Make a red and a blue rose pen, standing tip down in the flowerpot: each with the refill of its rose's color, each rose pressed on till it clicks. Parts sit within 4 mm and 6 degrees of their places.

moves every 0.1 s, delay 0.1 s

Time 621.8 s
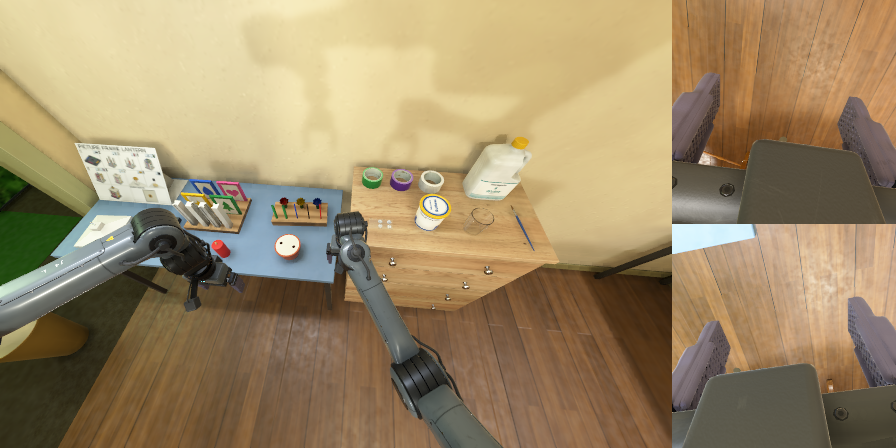C556 R508675329500600500600500491094e541637247 L416666305500600500600500491094e366583256

hold
B502500495
B509500482
B517499465
B524498450
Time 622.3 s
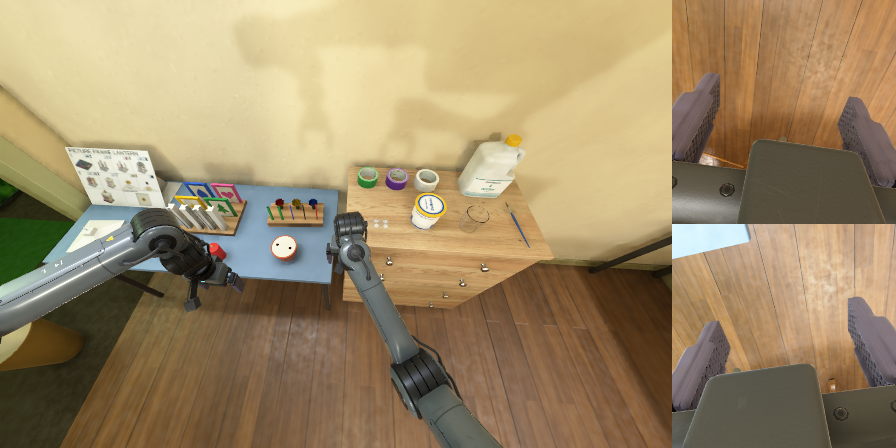C557 R510674329500600500599500490094e542635246 L419665305500600500599500490094e366581254

B529497440
B532497435
B532497435
B529498441
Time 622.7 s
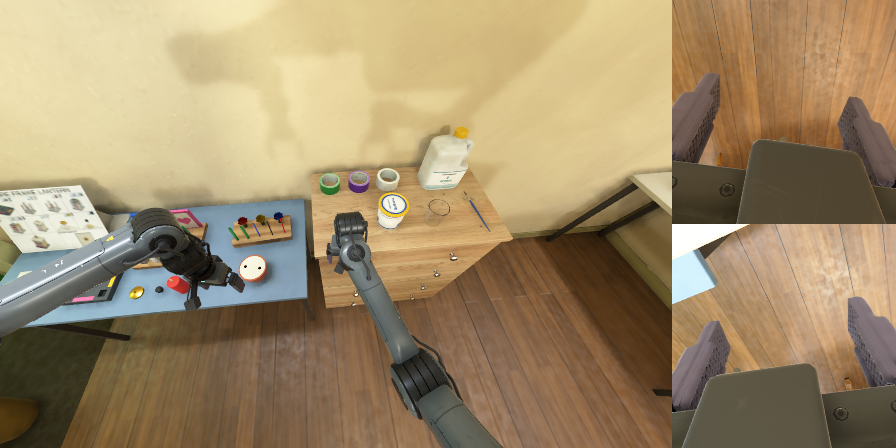C557 R512676330500600500599500489094e541638247 L420667308500600500599500489094e366584255

B523499452
B516499466
B507499484
B502500492
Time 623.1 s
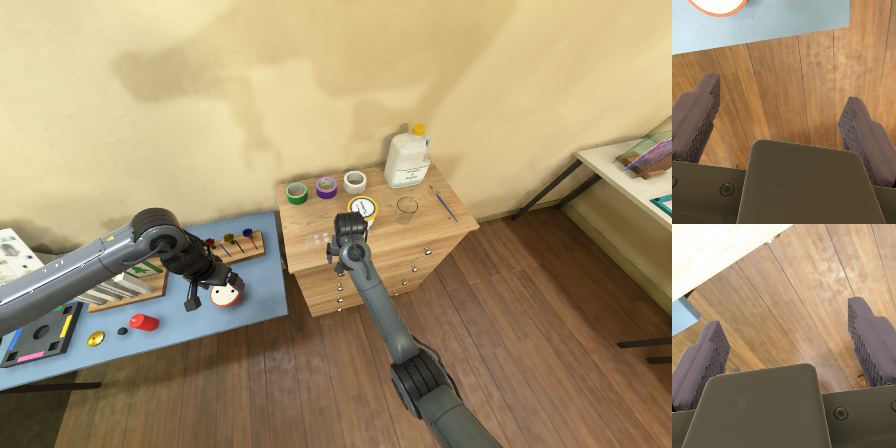C556 R511676326500600500600500492094e544638244 L420668301500600500600500492094e369584250

B501501487
B502503474
B504504461
B505505450
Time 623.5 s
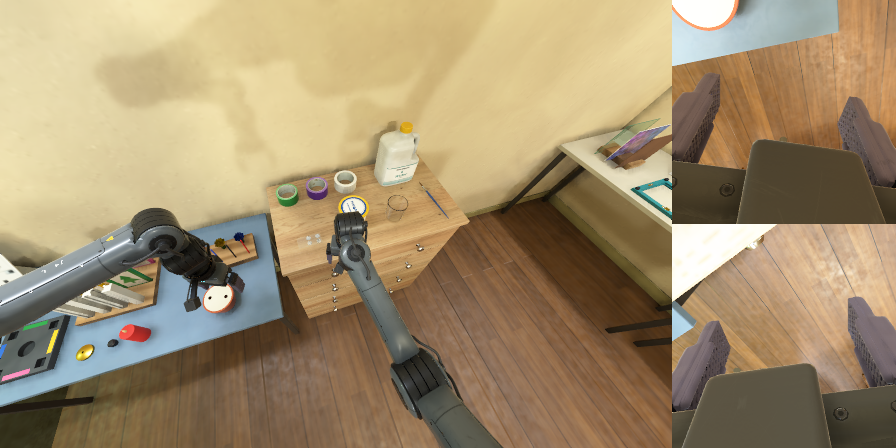C557 R509675324500600500599500489094e540637242 L416666301500600500599500489094e364583251

B506505441
B507506433
B508506428
B508506426
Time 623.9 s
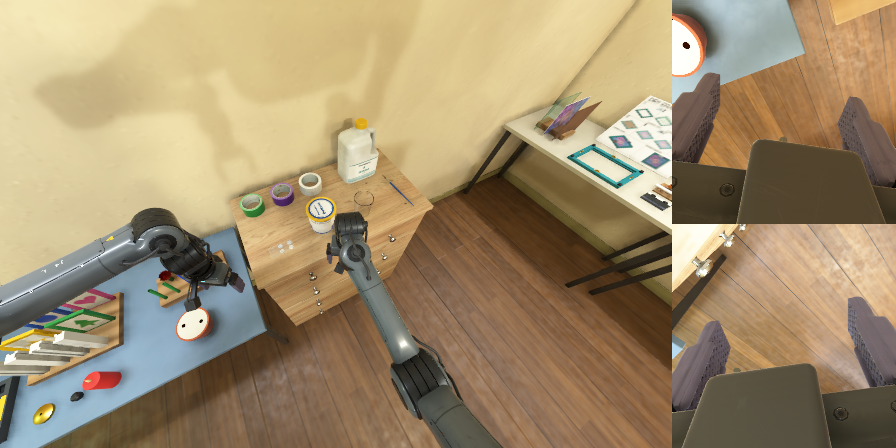C557 R511677329500600500599500489094e541638247 L419668306500600500599500489094e365584255

B508506425
B508507427
B508507431
B507506438
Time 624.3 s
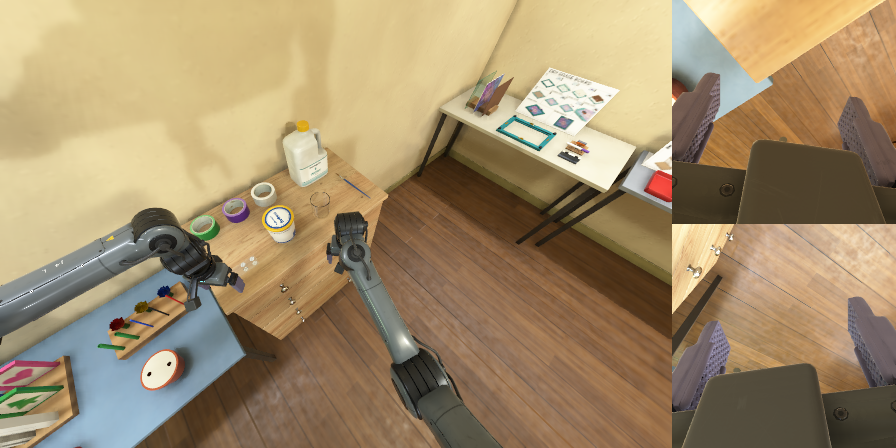C556 R512674328500600500599500488094e542636246 L420666306500600500599500488094e367582254

B505504446
B504503455
B503503467
B502502480
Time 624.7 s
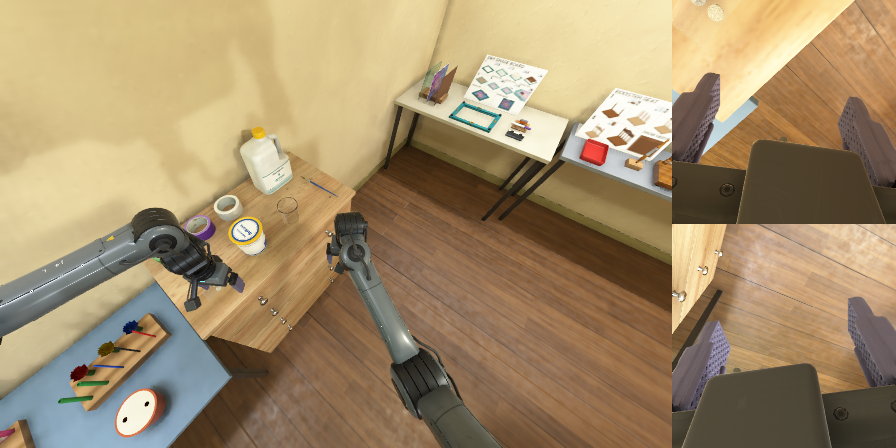C557 R508678326500600500599500489094e538640244 L416670303500600500599500489094e363586254

B501501492
hold
hold
hold
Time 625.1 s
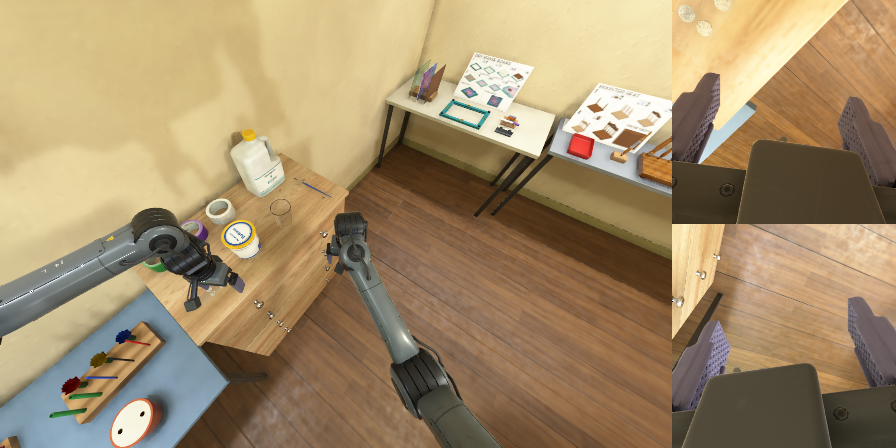C557 R510676329500600500600500492094e545637247 L419667303500600500600500492094e369583254

hold
L493495496500498500460
L484491490500495500460
L472488484500492500460
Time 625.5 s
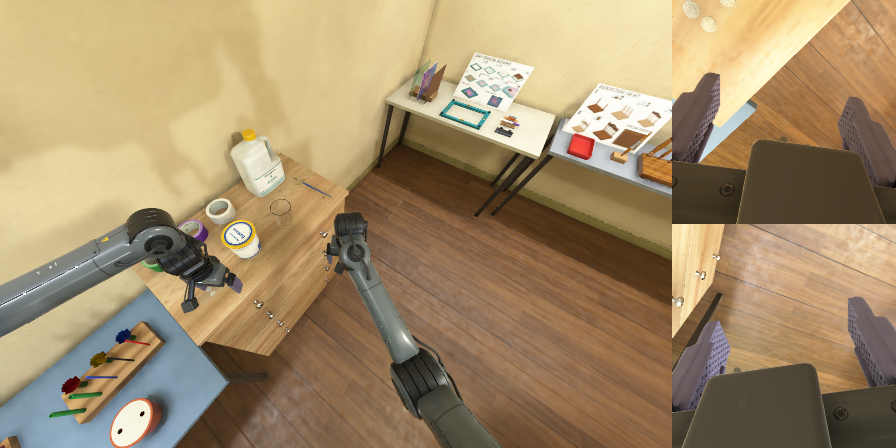C557 R511676329500600500600500492094e545637247 L417665302500600500600500494094e368583253

L464487479500490500500
L458490475500489500460
L456495474500488500460
L455499474500488500474
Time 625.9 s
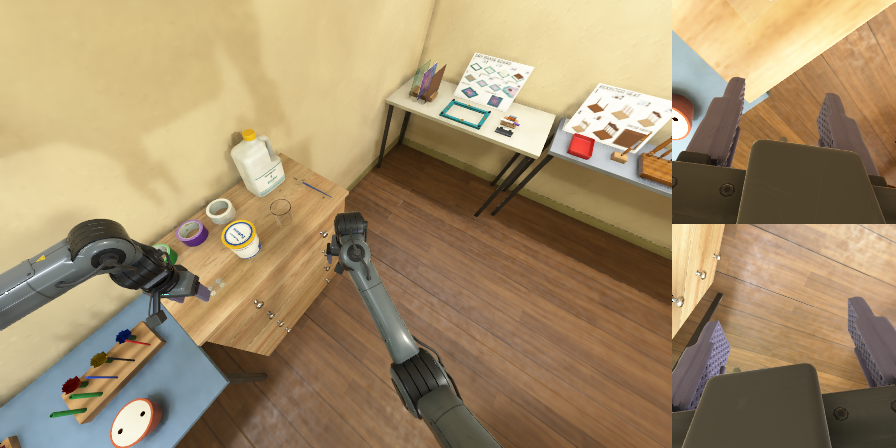C557 R511676329500600500600500492094e545637247 L401661292500600500599500510053e360578238

L456500474500488500500
L456500473500488500500
L455500473499488500500
L455500474499489500500e496488463
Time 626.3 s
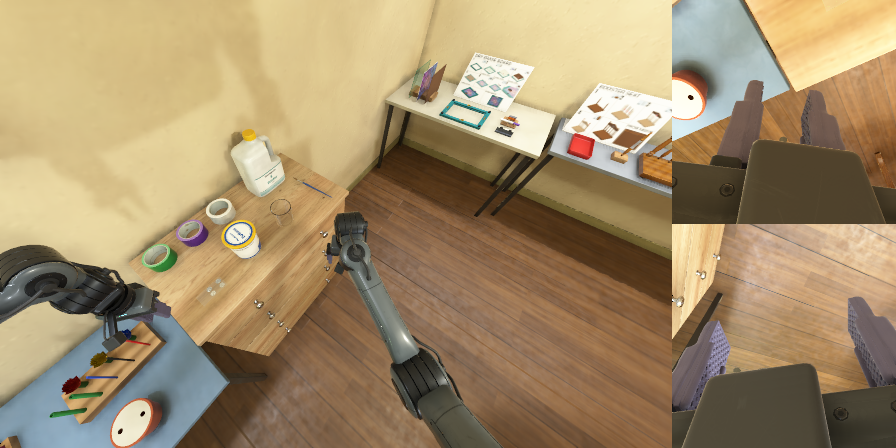C557 R511676329500600500600500492094e545637247 L381661280500600500596500528032e355570218

L455500474500490500500e499491464
L456500474501490500500e501489465
L456501473500490500500
L456501473500490500500
